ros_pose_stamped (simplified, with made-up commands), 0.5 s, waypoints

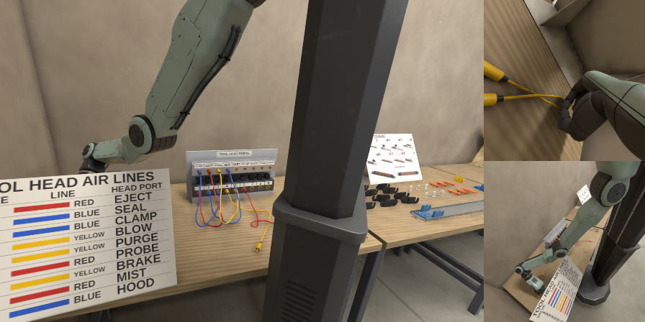R 586 86 15, 24 33 -91, -82 58 0, 0, tips 22 48 131, 25 63 132, 8 53 89, -13 48 80. Base. Camera -135 386 491, 41 -85 -32, -89 -45 6
pose: {position: {x: 0.5857, y: 0.0862, z: 0.0149}, orientation: {x: -0.449, y: 0.869, z: 0.095, w: 0.184}}
gripper: {position: 0.0000}
thumb: {thumb_x: 0.0218, thumb_y: 0.0483, thumb_z: 0.1308}
index: {index_x: 0.0250, index_y: 0.0631, index_z: 0.1320}
middle: {middle_x: 0.0082, middle_y: 0.0526, middle_z: 0.0894}
ring: {ring_x: -0.0134, ring_y: 0.0485, ring_z: 0.0797}
base: {forward: 0.0000, left: 0.0000, turn_left: 0.000}

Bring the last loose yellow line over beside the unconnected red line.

pose: {position: {x: 0.5849, y: 0.0866, z: 0.0450}, orientation: {x: -0.449, y: 0.869, z: 0.095, w: 0.185}}
thumb: {thumb_x: 0.0238, thumb_y: 0.0580, thumb_z: 0.1251}
index: {index_x: 0.0270, index_y: 0.0541, index_z: 0.1264}
middle: {middle_x: 0.0083, middle_y: 0.0527, middle_z: 0.0823}
ring: {ring_x: -0.0134, ring_y: 0.0485, ring_z: 0.0744}
